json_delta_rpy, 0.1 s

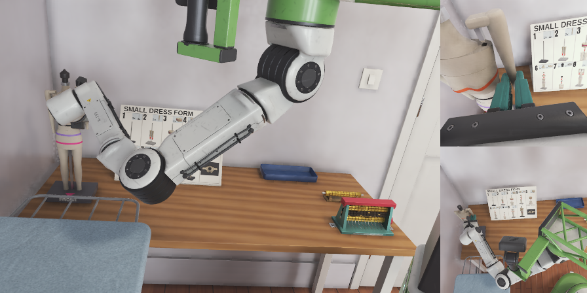R 970 53 301, 61 -68 -41, -74 -67 3, 12. Base. Camera 48 711 683, 48 -79 -38, -82 -56 10

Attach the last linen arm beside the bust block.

{"arm": {"position": {"x": 0.6, "y": -0.2, "z": -1.9}, "grip": 0.00}}
